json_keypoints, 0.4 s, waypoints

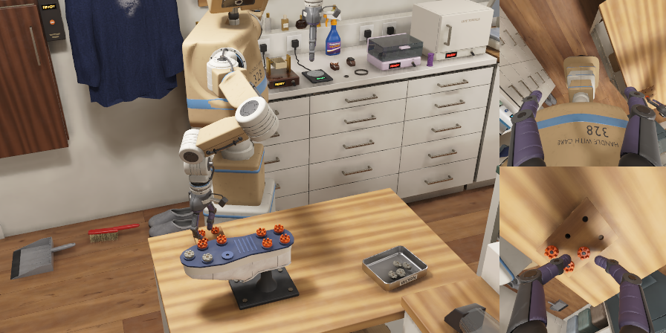R -16 -516 860, 0 0 -100, -35 -94 0, 36, tips 0 -27 146, 0 26 147. L 282 -28 1268, 0 0 -100, 0 -100 0, 126, tips 0 75 146, 0 -74 147. Base. Camera 361 -1873 1880, -14 86 -50, 99 14 -4
{"right": {"points": [-16.9, -516.0, 980.1, -6.6, -489.6, 860.2, -26.2, -542.5, 860.1], "thumb": [0.0, -26.5, 146.0], "index": [0.0, 26.4, 146.8]}, "left": {"points": [282.7, -27.8, 1388.3, 282.4, -100.6, 1268.2, 282.5, 45.5, 1268.5], "thumb": [0.0, 74.6, 146.0], "index": [0.0, -74.1, 146.5]}, "base": [0.0, 0.0, 0.000]}

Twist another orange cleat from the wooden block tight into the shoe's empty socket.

{"right": {"points": [-19.5, -516.2, 949.9, -9.8, -489.9, 829.8, -29.5, -543.1, 829.9], "thumb": [0.0, -27.0, 146.0], "index": [0.0, 27.1, 146.9]}, "left": {"points": [283.1, -27.8, 1388.2, 282.8, -100.6, 1268.1, 282.9, 45.5, 1268.4]}}
